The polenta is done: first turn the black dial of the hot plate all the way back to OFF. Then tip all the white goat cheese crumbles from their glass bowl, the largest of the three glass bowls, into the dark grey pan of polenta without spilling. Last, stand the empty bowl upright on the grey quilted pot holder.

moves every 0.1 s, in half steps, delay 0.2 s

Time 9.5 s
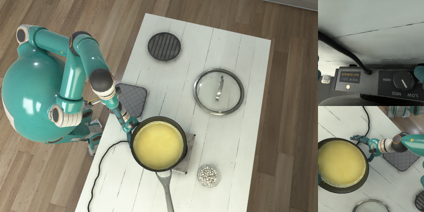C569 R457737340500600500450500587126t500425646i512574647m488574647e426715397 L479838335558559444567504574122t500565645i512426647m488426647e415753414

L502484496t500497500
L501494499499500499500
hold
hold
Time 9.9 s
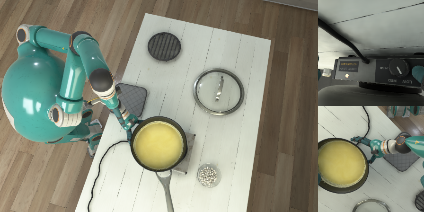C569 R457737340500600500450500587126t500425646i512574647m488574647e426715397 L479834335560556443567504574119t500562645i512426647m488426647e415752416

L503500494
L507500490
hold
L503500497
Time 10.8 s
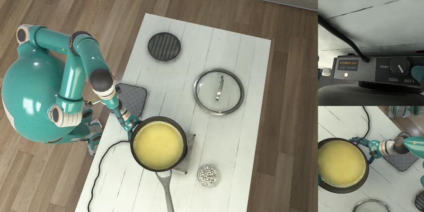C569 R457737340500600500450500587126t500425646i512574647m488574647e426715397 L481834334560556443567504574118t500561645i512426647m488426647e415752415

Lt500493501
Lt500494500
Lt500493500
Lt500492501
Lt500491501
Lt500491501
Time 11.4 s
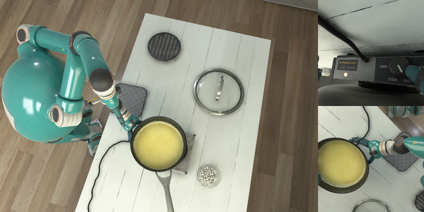C569 R457737340500600500450500587126t500425646i512574647m488574647e426715397 L481834334560556443567504575109t500552646i512426647m488426647e415752415

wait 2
L497504497
L499506499
L500508497
L500512497
L497514497
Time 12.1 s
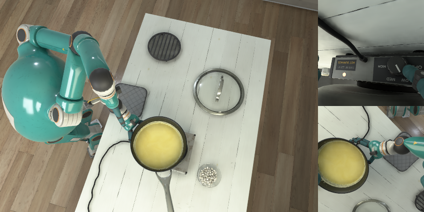C569 R457737340500600500450500587126t500425646i512574647m488574647e426715397 L481834335561556443566504575107t500550647i512426647m488426647e415753415

L499514496
L499514496
L497514494
L497512494
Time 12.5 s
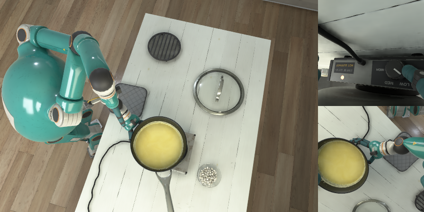C569 R457737340500600500450500587126t500425646i512574647m488574647e426715397 L482836335561556443566504575106t500549647i512426647m488426647e416754415

L499508493
L500504494
hold
hold
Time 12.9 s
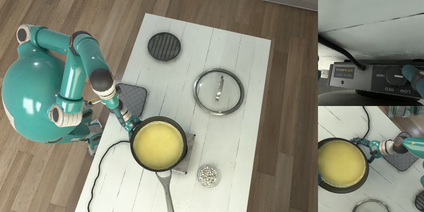C569 R457737340500600500450500587126t500425646i512574647m488574647e426715397 L481838335560556443566504575107t500549647i512426647m488426647e416756415

L499502496
L500506497
L501508504
L502504514
L498492524t500496500
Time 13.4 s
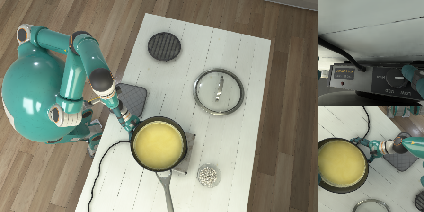C569 R457737340500600500450500587126t500425646i512574647m488574647e426715397 L481839335560556443567504575105t500548647i512426647m488426647e417757416

L487482533t500497500
L473470547t500498500
L462460554
L473472536e495458530
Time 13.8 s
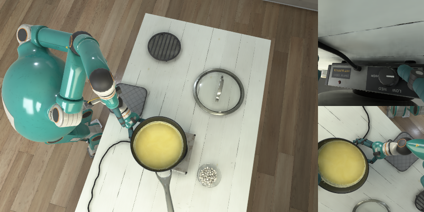C569 R457737340500600500450500587126t500425646i512574647m488574647e426715397 L479837341560556443567504574100t500543647i512426647m488426647e418751424

L490492512
hold
hold
hold
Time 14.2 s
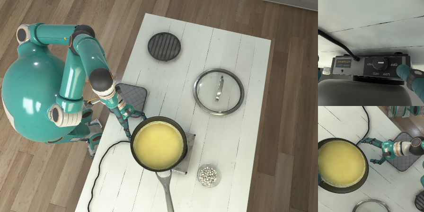C569 R457737340500600500450500587126t500425646i512574647m488574647e426715397 L475832347560556443567504574099t500542647i512426647m488426647e417746428

hold
R526506481502504496500 L483478529504502504500t500524501
R557514464503508492500 L468458560510504507500t500531499
R573520455503510489500 L464452579510504507500
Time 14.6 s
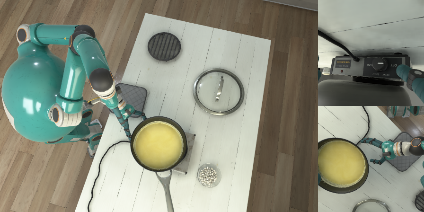C569 R457737339500600500451500587126t500425646i512574647m488574647e428715396 L474832348559557443567504574100t500543647i512426647m488426647e417743430

R577524451503510489500 L463456589510504507500t500514497
R580530451503510489500e551502458 L465454595510504507500
R584538452502510487500e550506460 L469454594510504507500
R585542451502510487500e553512460 L474456595510504507500t500501500
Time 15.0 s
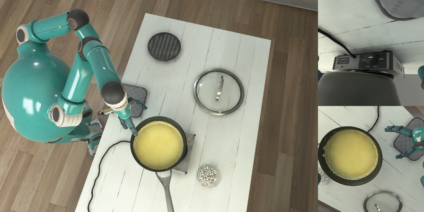C569 R474741329508600503457501590126t500425646i512574647m488574647e440715387 L466822366555564446569503573126t500573646i512426647m488426647e410727444

R587546450503510489500e553516457 L479456595508504506500
R585550451503508489500 L483462597507504507500
R584552455503508489500 L485468601508504506500
R580552456500510489500 L483466603508504506500
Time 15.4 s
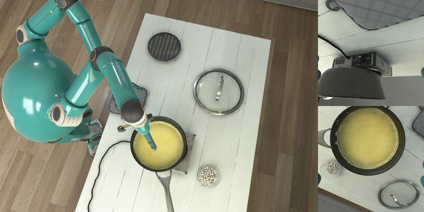C569 R493751319516599505464501593126t500425646i512574647m488574647e452718377 L460812386550569448571502571126t500575646i512426647m488426647e400716460

R577554456500510489500 L482468601508504506500
R575556455503508489500 L483468600508504506500
R577556453503508489500 L485466598507502507500
R577562456502508487500 L483468603508502509500
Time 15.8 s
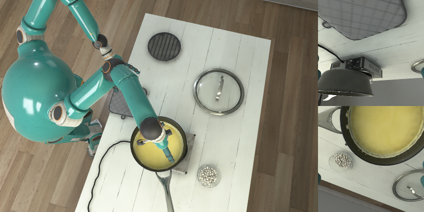C569 R510762309523597505470502596126t500425646i512574647m488574647e462724368 L456805409546574451573501569126t500575646i512426647m488426647e387710475

R575568461502510487500 L480470605510504507500e436490551
R574570462503510489500 L482466604508504506500e437502558
R571572462503510489500 L486464600508504506500e441512560
R565578462502510487500 L488468593510504507500e449522560
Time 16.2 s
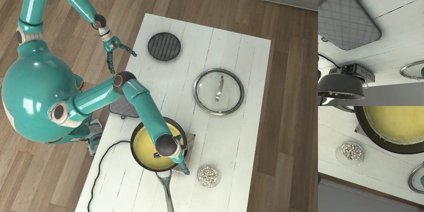C569 R527776300531595506477502597126t500425646i512574647m488574647e470732358 L452798431541579454575501567126t500575646i512426647m488426647e372709487

R561580463502510487500 L488472587510502507500e457528556
R554584470503510486500 L490476575508502506500e466528548
R545584475503510486500 L492480556507502505500e476528539
R532574479502510487500 L496488531e488516522
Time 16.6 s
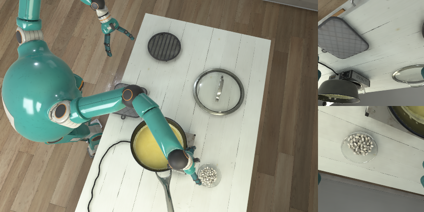C569 R541793292539592506485501599126t500425646i512574647m488574647e476743349 L449792451536583457576501565126t500575646i512426647m488426647e362714499

R520560484502508490500
R509534492500506494500
L500502500
hold
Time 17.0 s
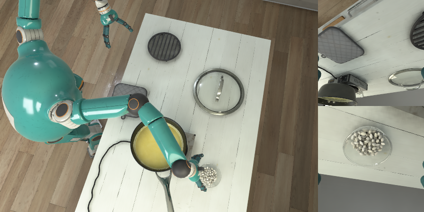C569 R547808287546588505491499600126t500425646i512574647m488574647e479749347 L448789456534585459577500564126t500575646i512426647m488426647e360716502

hold
R516532496
R531566496
R540578496
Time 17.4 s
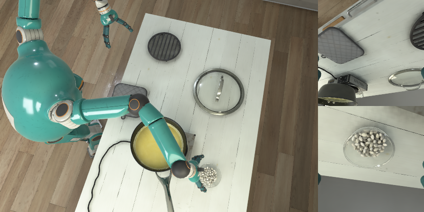C569 R548809288547588504492500600126t500425646i512574647m488574647e479751346 L448789457534585459577500564126t500575646i512426647m488426647e360716502

R540570502
R532562503
R525554504
R520544501
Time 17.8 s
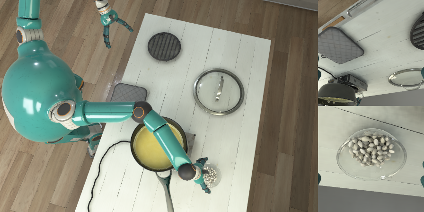C569 R556825287546588504492500600126t500425646i512574647m488574647e482762341 L448790456534585459577500564126t500575646i512426647m488426647e360716502

R516532499
R507516499
R501504501
hold
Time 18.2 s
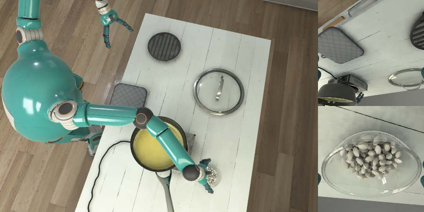C569 R560834287547588504492500600126t500425646i512574647m488574647e483768339 L448789456534585459577500564126t500575646i512426647m488426647e360716502

hold
Rt500504500i500496500m500496500
Rt500505500i500495500m500495500
hold
Rt500504500i500496500m500496500
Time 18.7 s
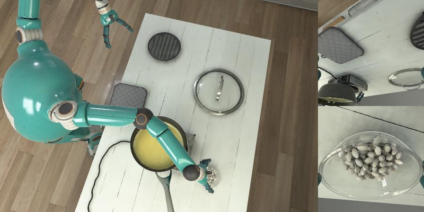C569 R560834288547588504492500600124t500428646i512570647m488570647e483768339 L448789456534585459577500564126t500575646i512426647m488426647e360716502

Rt500504500i500496500m500496500
Ri500496500m500496500
Rt500503500i500496500m500496500
Rt500503500i500496500m500496500
Ri500496500m500496500
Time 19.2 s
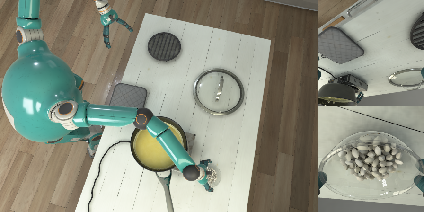C569 R560834288547588504492500600113t500434646i512564647m488564647e483768339 L448790456534585459577500564126t500575646i512426647m488426647e360716502

Rt500503500i500496500m500501500
Rt500498500i500496500m500502500
R499494499i500501500
R497484500t500508501i500495501m500492501
R497466500t500519502i500488501m500485502
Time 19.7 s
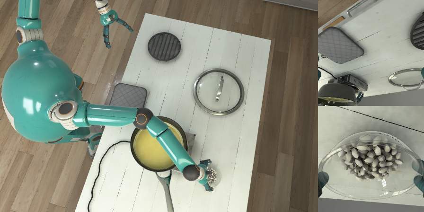C569 R560833288547588504492500600111t500434646i512560647m488565647e483768339 L448790456534585459577500564126t500575646i512426647m488426647e360716502

R499454501t500526502i500481502m500480502
R499464501i500480502
R499486501t500525501i500480501m500481501
hold
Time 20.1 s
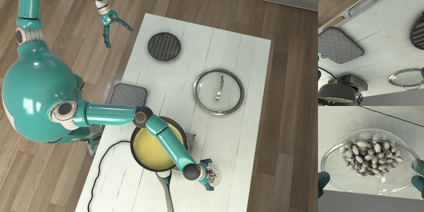C569 R559826288547588504492500600106t500437646i512559647m488561647e482764340 L448789456534585459577500564126t500575646i512426647m488426647e360716502

hold
R500498500
hold
R499500499
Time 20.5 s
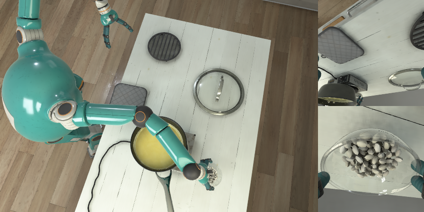C569 R560826288547588504492500600105t500437646i512559647m488561647e482764340 L448790456534585459577500564126t500575646i512426647m488426647e360716502

R500512500
R500524500
R500526500
R500522500
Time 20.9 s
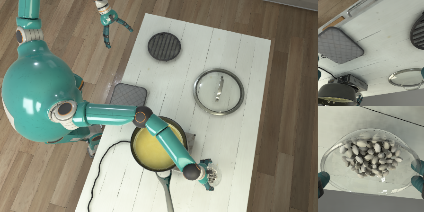C569 R560829287547588504492500600105t500437646i512559647m488561647e482765340 L448789456534585459577500564126t500575646i512426647m488426647e360716502

R499516501
R499508501
R499504501
hold
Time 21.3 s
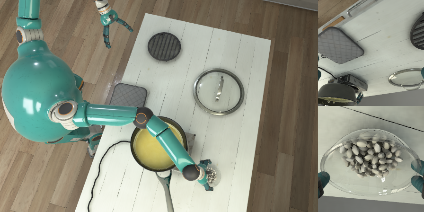C569 R559832288547588504492500600105t500437646i512559647m488561647e482767340 L448789457534585459577500564126t500575646i512426647m488426647e360716502

hold
R500504500t500519502i500486501m500487502
Rt500506501i500495501m500495501
Rt500499500i500501500m500501500
Rt500498500i500502500m500502500
R499504499t500497500i500503500m500503500
Rt500496500i500504500m500504500
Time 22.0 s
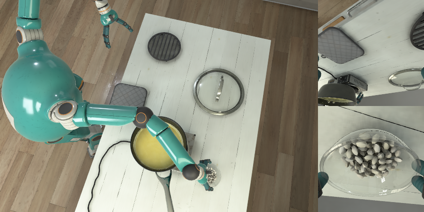C569 R560832288547588504492500600110t500435645i512561647m488563647e483767340 L448790457534585459577500564126t500575646i512426647m488426647e360716502

Rt500493501i500513500m500507501
Rt500495501m500510500
Rt500494500m500507500
Ri500501500
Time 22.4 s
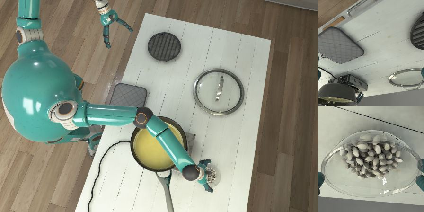C569 R559833288547588504492500600126t500428646i512573647m488571647e483767340 L448789456534585459577500564126t500575646i512426647m488426647e360716502

R500502500t500498499
R500508500
R503516500
R503516500
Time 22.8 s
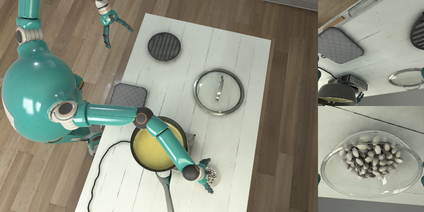C569 R559833288547588504492500600126t500425645i512574647m488574647e483768340 L448789456534585459577500564126t500575646i512426647m488426647e360716502

R501512501
R500506500
R500502500
hold
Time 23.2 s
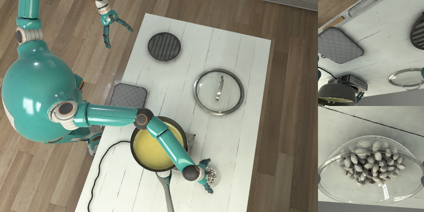C569 R560836288547588504492500600126t500425645i512574647m488574647e483770339 L448790456534585459577500564126t500575646i512426647m488426647e360716502

hold
Rt500506501i500495500m500495500
hold
Rt500505500i500496500m500496500
Rt500503500i500496500m500496500
Rt500503500i500496500m500496500
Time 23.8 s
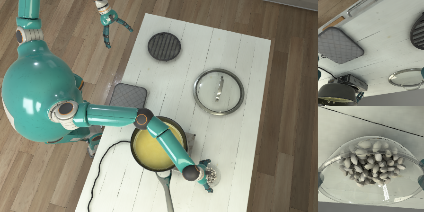C569 R560836288547588504492500600120t500431646i512568647m488568647e483770339 L448789456534585459577500564126t500575646i512426647m488426647e360716502

Rt500503500i500496500m500496500
Rt500503500i500496500m500496500
Rt500503500i500497500m500496500
Ri500497500m500496500
Rt500498500i500497500m500496500
Ri500497500m500502500
Ri500497500
Ri500496500
Rt500511502i500496501m500493501
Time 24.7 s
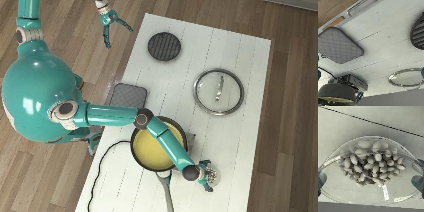C569 R560836288547588504492500600112t500432646i512559647m488564647e483770339 L448789456534585459577500564126t500575646i512426647m488426647e360716502

R500496500t500521502i500490501m500485501
R501492499t500527502i500484502m500479502
R501478499i500482501
R497462500t500521501i500480501m500480502
R496462501
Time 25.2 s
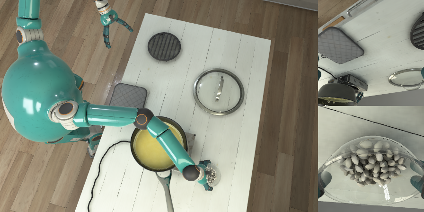C569 R560835288547588504492500600101t500441646i512558647m488560647e483769339 L448790456534585459577500564126t500575646i512426647m488426647e360716502

R497480500
hold
hold
hold
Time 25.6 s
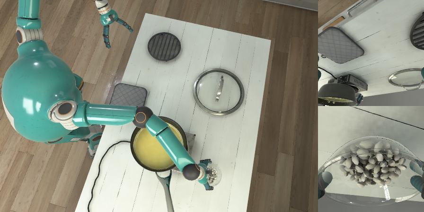C569 R559829288547588504492500600101t500440646i512557647m488560647e482766340 L448789457534585459577500564126t500575646i512426647m488426647e360716502

R491464502500494500500
R481430504500488500500
R471412507501482499500
R463410510500480500500e484432509
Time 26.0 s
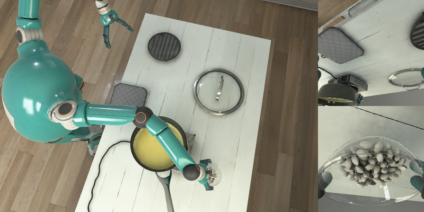C569 R559824288547588505489500599101t500440646i512557647m488560647e482761340 L448790456534585459577500564126t500575646i512426647m488426647e360716502

R456412514500478500500e483430511
R451418518500478500500e481436518
R445426520500478500500e476440522
R440430523500478503500
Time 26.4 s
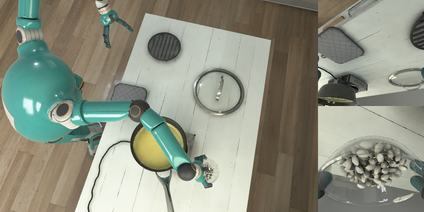C569 R550806290546588513474500597101t500440646i512557647m488560647e478746343 L448790456534585459577500564126t500575646i512426647m488426647e360717502

R435444524495478507500
R437450523493478510500
R433464524487478518500
R430474524481480523500
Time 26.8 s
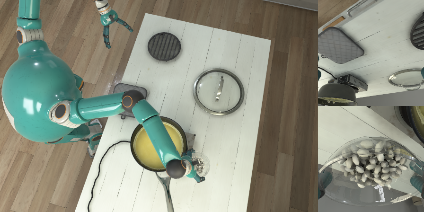C569 R536792295541589518458501591101t500440646i512557647m488560647e473736349 L448789456534585459577500564126t500575646i512426647m488426647e360717502

R428480525478482523500
R428486525475482523500
R430496524475480523500
R430506524475482523500
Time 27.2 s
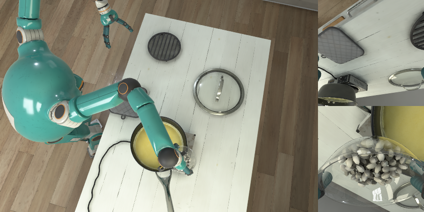C569 R521786300525596509445506583101t500440646i512557647m488560647e470734362 L448790456534585459577500564126t500575646i512426647m488426647e360717502

R433514521472488523500
R438518519471494521500
R461514508471498521500
R485508498471500524500
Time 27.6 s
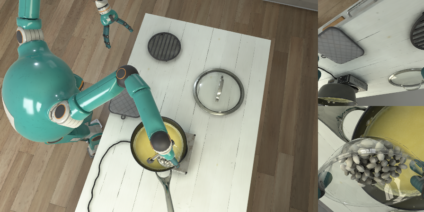C569 R505788304510599492435513575101t500440646i512557647m488560647e467739378 L448790456534585459577500564126t500575646i512426647m488426647e360717502

R496504493471500524500
R497504494471500521500
R497504500472500520500
R499504501474500519500
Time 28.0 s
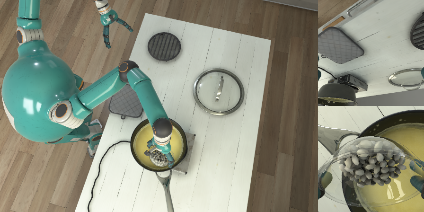C569 R501790304494595470432518571101t500440646i512557647m488560647e468750385 L448790456534585459577500564126t500575646i512426647m488426647e360717502

R501506501475500517500
R503510503477500516500
R503510506477500516500
R504508507480500516500
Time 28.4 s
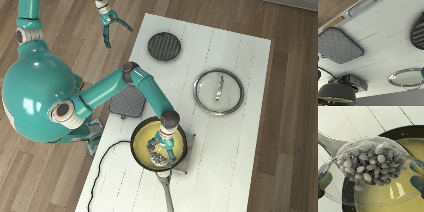C569 R501791303481586453429522567101t500440646i512557647m488560647e469761390 L448789456534585459577500564126t500575646i512426647m488426647e360717502

R503506506487500509500
hold
hold
hold
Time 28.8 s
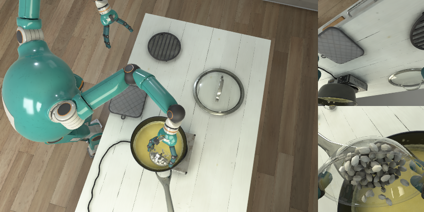C569 R501793304474577442427524564101t500440646i512557647m488560647e468768392 L448790456534585459577500564126t500575646i512426647m488426647e360717502

hold
hold
R500498500
hold
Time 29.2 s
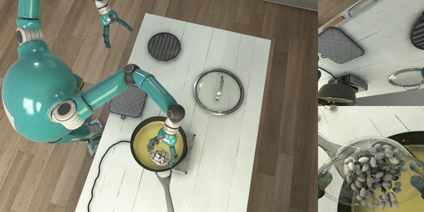C569 R501793304474577442427524564101t500440646i512557647m488560647e469768392 L448790456534585459577500564126t500575646i512426647m488426647e360717502

hold
hold
hold
hold
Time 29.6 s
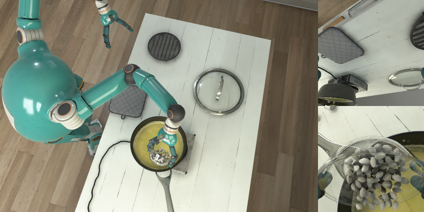C569 R501793304474578442427524564101t500440646i512557647m488560647e469768392 L448790456534585459577500564126t500575646i512426647m488426647e360717502

hold
hold
hold
hold
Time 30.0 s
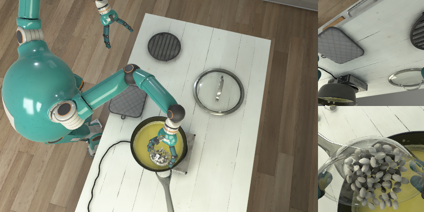C569 R501793304474578442427524564101t500440646i512557647m488560647e469768392 L448790456534585459577500564126t500575646i512426647m488426647e360717502

hold
hold
hold
hold
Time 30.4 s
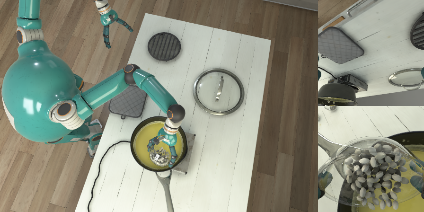C569 R501793304474578442427524564101t500440646i512557647m488560647e469768392 L448790456534585459577500564126t500575646i512426647m488426647e360717502

hold
hold
hold
hold
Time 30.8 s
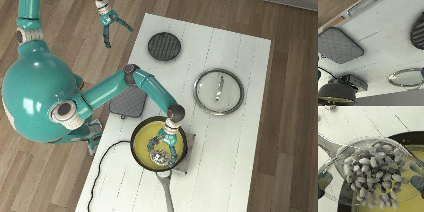C569 R501793304474578442427524564101t500440646i512557647m488560647e469768392 L448790456534585459577500564126t500575646i512426647m488426647e360717502

hold
hold
hold
hold
